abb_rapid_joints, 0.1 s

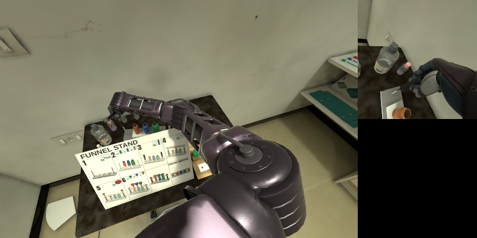R joints 52 24 -57 67 33 -56 33, 641 -124 175, 1 0 -100, 99 10 1, 10, tips 13 27 104, 20 49 105, 6 50 105, -8 36 47, -18 35 43. Torso joints 780. Base. Head -42 52. Camera 107 -53 743, 45 -41 -79, -68 -74 0
MoveAbsJ [52.3,24.2,-57.1,66.6,33.4,-55.8,33.2], vmax, fine, tool0;
g_MoveTo 9.8;
Set_thumb [12.9,27.4,104.3];
Set_index [20.3,49.5,105.1];
Set_middle [5.9,49.9,105.2];
Set_ring [-8.1,35.7,47.3];
Set_little [-18.2,34.7,42.7];
Set_torso [779.9];
Set_base [0.0,0.0,0.0];
Set_head [-42.5,52.4];

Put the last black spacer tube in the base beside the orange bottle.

MoveAbsJ [51.5,23.7,-57.2,65.1,33.0,-54.2,32.9], vmax, fine, tool0;
g_MoveTo 0.0;
Set_thumb [14.8,47.2,96.5];
Set_index [18.0,38.7,101.3];
Set_middle [4.9,39.3,100.2];
Set_ring [-8.3,34.9,48.0];
Set_little [-17.8,34.3,43.0];
Set_base [-0.1,0.0,0.0];
Set_head [-42.4,52.4];
